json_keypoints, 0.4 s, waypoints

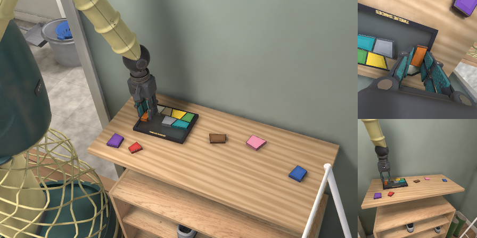R 544 29 40, 0 0 -100, -93 36 0, 28. Base. Camera 840 -1040 1076, -12 70 -71, 99 8 -10
{"arm": {"points": [544.2, 28.9, 160.5, 567.1, 20.1, 40.5, 521.9, 37.4, 40.4]}, "base": [0.0, 0.0, 0.000]}

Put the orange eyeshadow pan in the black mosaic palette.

{"arm": {"points": [544.1, 29.7, 159.0, 565.5, 21.4, 39.1, 523.3, 37.6, 39.0]}, "base": [0.2, 0.0, 0.000]}
